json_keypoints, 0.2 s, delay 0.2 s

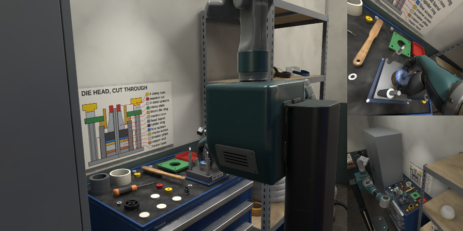R 461 -333 79, 0 -1 -100, 96 -28 0, 49, tips 15 16 124, 24 79 125, 6 79 125, -10 42 56, -22 42 51. Base. Camera -296 634 496, 69 -70 -16, -72 -70 -4
{"arm": {"points": [461.0, -331.6, 198.8, 427.6, -323.4, 78.8, 493.5, -342.3, 78.8], "thumb": [14.6, 15.7, 124.3], "index": [23.7, 79.3, 125.4], "middle": [5.7, 79.1, 125.2], "ring": [-10.1, 42.4, 56.2], "little": [-21.9, 41.7, 50.9]}, "base": [0.0, 0.0, 0.000]}

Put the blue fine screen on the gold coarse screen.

{"arm": {"points": [460.8, -332.2, 197.2, 425.6, -323.6, 77.3, 494.6, -343.4, 77.1], "thumb": [14.8, 13.6, 124.5], "index": [23.6, 81.5, 125.5], "middle": [5.7, 80.4, 125.3], "ring": [-10.6, 41.9, 56.7], "little": [-21.4, 41.3, 51.2]}}
